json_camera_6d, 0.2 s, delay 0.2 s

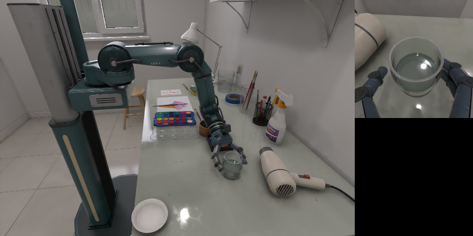R 188 159 630, 27 84 -48, -95 16 -25, 77, tips 0 -48 122, 10 43 123, -10 44 123. Camera 495, -2 -87 -49
{"arm": {"position": [0.188, 0.159, 0.630], "rotation": [0.130, -0.525, -0.841, -0.955, 0.163, -0.249], "gripper": 0.077, "thumb": [0.000, -0.048, 0.122], "index": [0.010, 0.043, 0.123], "middle": [-0.010, 0.044, 0.123]}}

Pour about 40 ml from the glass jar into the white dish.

{"arm": {"position": [0.188, 0.159, 0.630], "rotation": [0.130, -0.525, -0.841, -0.955, 0.163, -0.249], "gripper": 0.067, "thumb": [0.000, -0.042, 0.122], "index": [0.010, 0.042, 0.123], "middle": [-0.010, 0.036, 0.123]}}
